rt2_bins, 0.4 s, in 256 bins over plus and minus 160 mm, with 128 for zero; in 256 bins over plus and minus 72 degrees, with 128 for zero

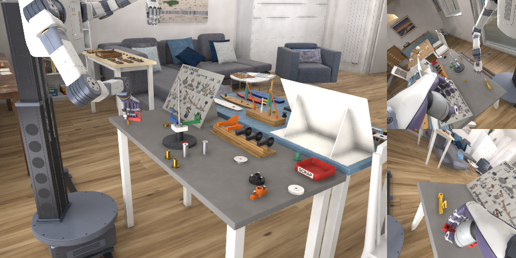R 318 49 65, -6 2 -100, 32 95 0, 11, tips 16 32 124, 21 58 126, 4 57 125, -13 53 122, -28 53 109. L 422 401 513, -13 -5 -99, -38 93 0, 28, tips 15 -25 124, 21 -69 125, 4 -69 125, -13 -69 122, -28 -71 109. Base. Camera 584 -1531 598, 4 93 -36, 100 -4 0

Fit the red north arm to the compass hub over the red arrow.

0 85 68 129 128 129 126 255 128 128 128 128 128 128 128 128 128 128 128 128 128 128 128 128 128 128 128 128 128 180 128 128 128 128 128 128 128 128 128 128 128 128 128 128 128 128 128 128
